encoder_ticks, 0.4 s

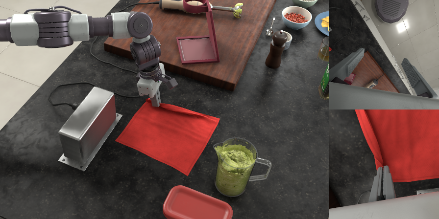R joints 100 28 -127 32 -72 24 -41, 661 -455 9, 13 -11 -99, -67 -75 0, 2. L joints 159 -4 -134 87 -40 70 -173, 446 -14 317, 0 0 -100, 0 100 0, 104. Torso joints 690. Camera 325 -1323 1025, 26 62 -74, 93 -36 2
3184,2369,605,2411,1228,2326,1584,2,3854,1999,528,3043,1598,2846,85,104,690

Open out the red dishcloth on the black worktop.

3200,2377,637,2467,1218,2252,1621,0,3855,1999,529,3045,1598,2846,85,104,690
